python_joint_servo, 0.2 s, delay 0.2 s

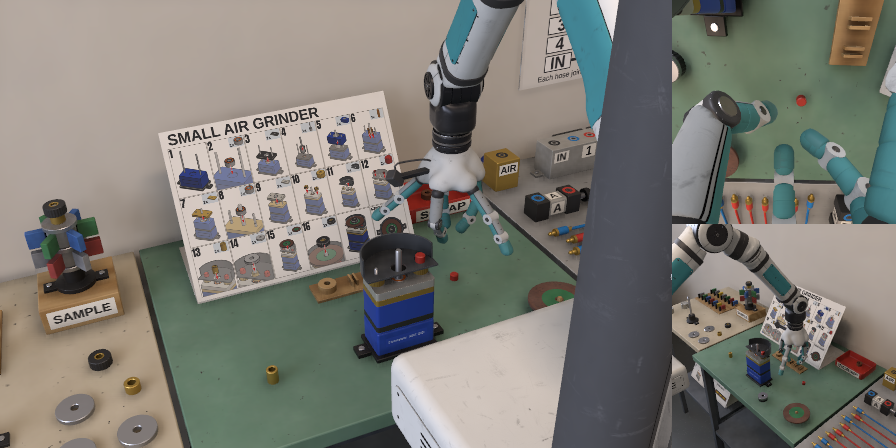R joints 11 44 97 0 39 43, 608 -103 130, 0 0 -100, 60 -80 0, 29, tips 0 -22 147, 113 -36 129, 13 18 147, -13 18 147, -111 -36 130. Torso joints 830. Base. Camera -272 417 775, 80 -29 -53, -37 -93 -5
arm.servo_j([0.188, 0.768, 1.698, 0.002, 0.677, 0.743])
arm.gripper.move(0.029)
arm.move_thumb(0.000, -0.022, 0.147)
arm.move_index(0.113, -0.036, 0.129)
arm.move_middle(0.013, 0.018, 0.147)
arm.move_ring(-0.013, 0.018, 0.147)
arm.move_little(-0.111, -0.036, 0.130)
torso.move(0.830)
base.move(0.000, 0.000, 0.000)

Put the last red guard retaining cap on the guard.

arm.servo_j([0.223, 0.942, 1.547, -0.003, 0.654, 0.027])
arm.move_thumb(0.000, -0.023, 0.147)
arm.move_little(-0.112, -0.036, 0.130)
